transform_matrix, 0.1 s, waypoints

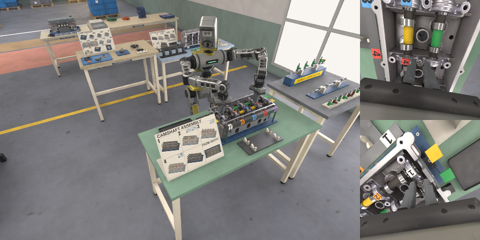R 582 -175 189, 0 0 -100, -30 -95 0, 18. L 551 147 189, 0 1 -100, -100 3 0, 18. Base. Camera 1554 -848 1042, -73 27 -62, 37 93 -3
right matrix: 0.953 -0.304 0.001 0.582 -0.304 -0.953 -0.001 -0.175 0.001 0.000 -1.000 0.189; gripper: 0.018
left matrix: -0.026 -1.000 0.003 0.551 -1.000 0.026 0.005 0.147 -0.005 -0.003 -1.000 0.189; gripper: 0.018
base: 0.000 0.000 0.000

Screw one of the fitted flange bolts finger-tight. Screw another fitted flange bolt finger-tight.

right matrix: 0.953 -0.304 0.001 0.582 -0.304 -0.953 -0.001 -0.175 0.001 0.001 -1.000 0.189; gripper: 0.000
left matrix: -0.026 -1.000 0.004 0.551 -1.000 0.026 0.005 0.147 -0.005 -0.003 -1.000 0.188; gripper: 0.000
